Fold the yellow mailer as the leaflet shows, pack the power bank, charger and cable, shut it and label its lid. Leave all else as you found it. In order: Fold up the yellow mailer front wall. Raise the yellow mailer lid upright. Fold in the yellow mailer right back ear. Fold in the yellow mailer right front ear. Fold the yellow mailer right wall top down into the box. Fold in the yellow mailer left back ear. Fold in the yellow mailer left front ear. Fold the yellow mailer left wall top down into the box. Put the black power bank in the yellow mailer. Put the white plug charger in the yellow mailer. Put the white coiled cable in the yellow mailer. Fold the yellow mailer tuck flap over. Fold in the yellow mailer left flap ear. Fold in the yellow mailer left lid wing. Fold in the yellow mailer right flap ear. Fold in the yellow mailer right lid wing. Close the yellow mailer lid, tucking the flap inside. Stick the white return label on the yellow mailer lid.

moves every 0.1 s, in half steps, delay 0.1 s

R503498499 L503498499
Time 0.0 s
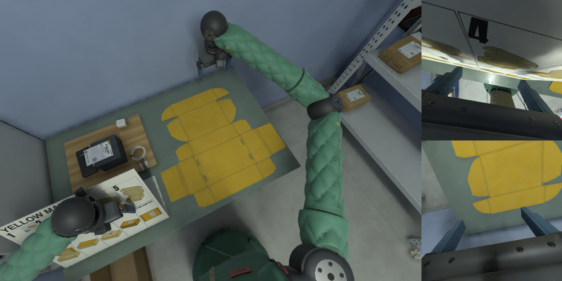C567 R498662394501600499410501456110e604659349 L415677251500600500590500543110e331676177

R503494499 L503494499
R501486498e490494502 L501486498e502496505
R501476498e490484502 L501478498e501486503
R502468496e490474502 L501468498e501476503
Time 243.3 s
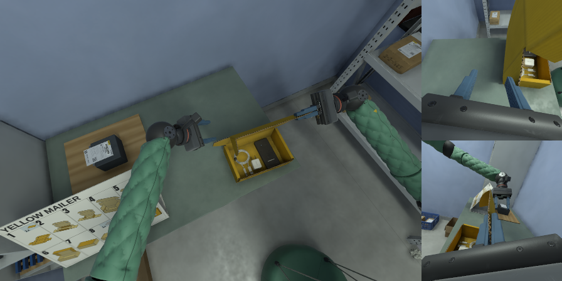C567 R566643332407499464470449581002e702686266 L496662329565564541533525409055e455604180

L520520504507504483500
L515510491504502491500
L511506474
L512504468
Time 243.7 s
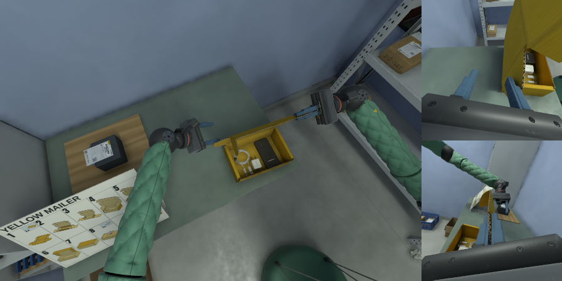C567 R566643332407499464470449581002e702686266 L499666329572555542533525409055e457612181

L515504470
L519504476e499504497
L526506476
R502500501 L530508480
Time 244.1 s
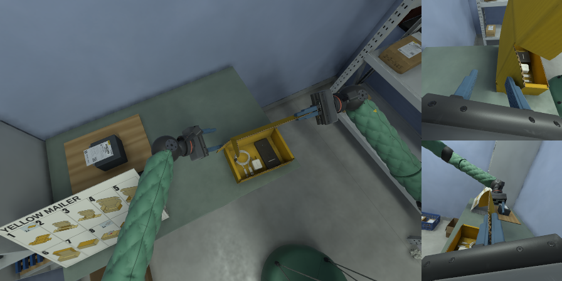C567 R567643332407498463469450581002e702687266 L502668323572555542534526409055e456613175

L531506483
L534506486
L537504490
L537504494
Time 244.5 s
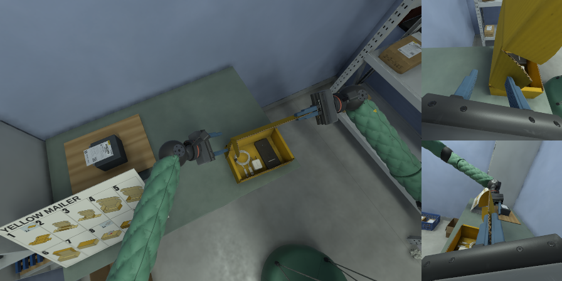C567 R567643332407498463469450581002e702687266 L508669320572555542534526409055e455613173

L538502499e506504520
L537500505
L536496513
L531494520
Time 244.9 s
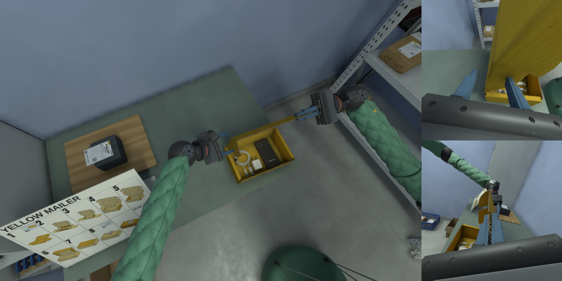C567 R567643332407498463469450581002e702687266 L514670321572555542534525409055e455613174

L526494520500500500485
L523496512
L519496502500500500466
L513496499
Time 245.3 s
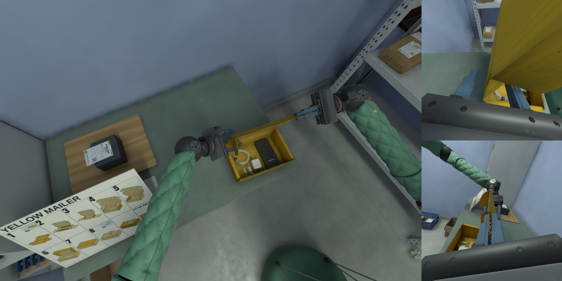C567 R566643332407499465470449581002e702687266 L519670324572555542533525409045e457614178

L508496506500500500475
L507494509
L505496509500500500497
L504496506
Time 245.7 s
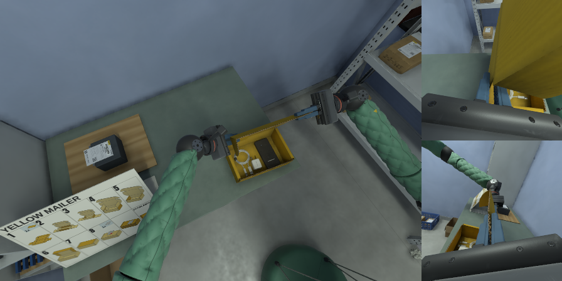C567 R567643332407499464470449581002e702687266 L520669325573555541533525409007e457614179

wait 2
L504496502502498501500
hold
L504496502502498501505
hold
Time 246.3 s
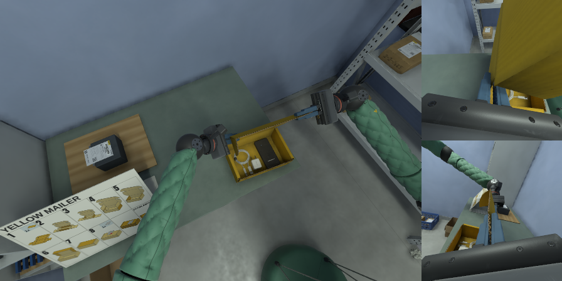C567 R567643332407499464470449581002e702687266 L520669325573555541533525409007e457614180

hold
L504498502500498500497
hold
L503496499
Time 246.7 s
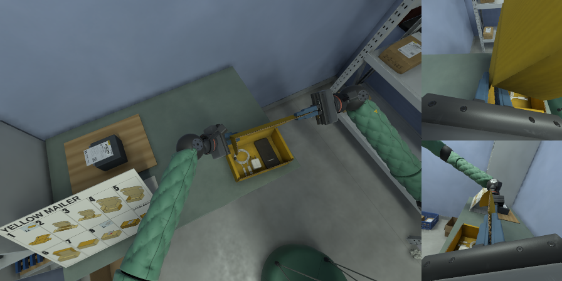C567 R567643332406499465470449581002e702687266 L520669325573555542533525409012e457614180

L503496499
L503496499502500501497
hold
hold
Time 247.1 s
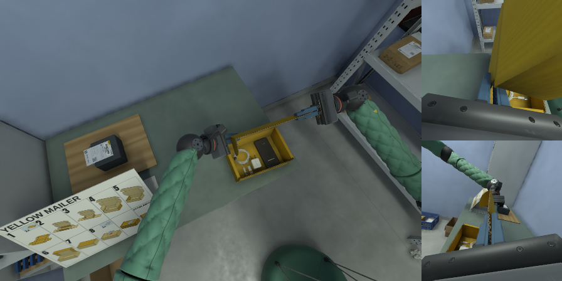C567 R567643332407499464470449581002e702687266 L520669325573555541533525409007e457614180

hold
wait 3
L503496499500498500519
L502496496
L501498492502498501528
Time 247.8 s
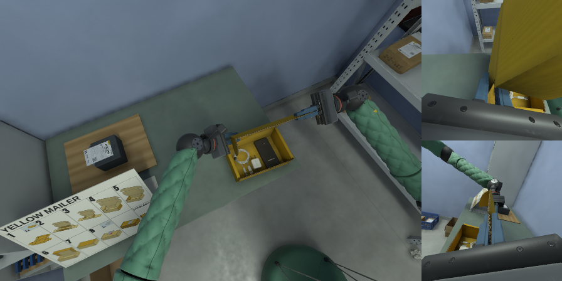C567 R567643332407499464470449581002e702687266 L520669325573555541532525409023e457614180

L495500487e500500500
L486500483500498500510
L472498484
L466498483
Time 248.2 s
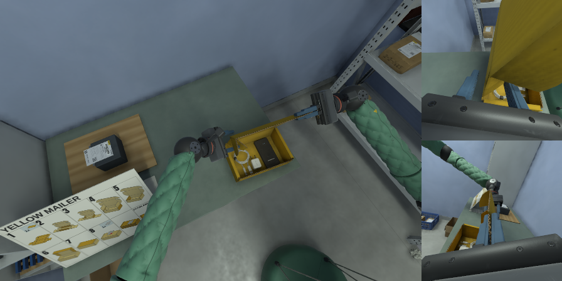C567 R567643332407499464470449581002e702687266 L517670322572555542534525409051e456613177

L458498482
L454496480
L464488482499500506500e495488496
L479476482497498512503
